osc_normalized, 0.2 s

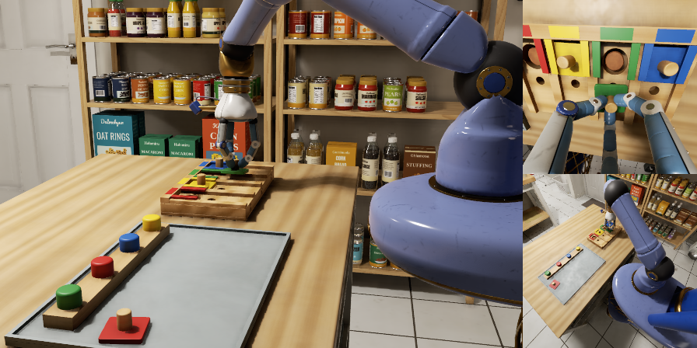R 525 -265 69, 0 11 -99, -46 -88 -10, 12, tips 0 -12 146, 14 7 146, -12 7 146. Base. Camera 227 916 384, 19 -94 -27, -98 -20 0

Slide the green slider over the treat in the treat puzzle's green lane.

[-0.003, -0.007, -0.047, 0.000, 0.000, 0.000, 0.99, 0.000, 0.000, 0.000, 0.000, 0.000, 0.000, 0.000, 0.000, 0.000, 0.000, 0.000, 0.000]
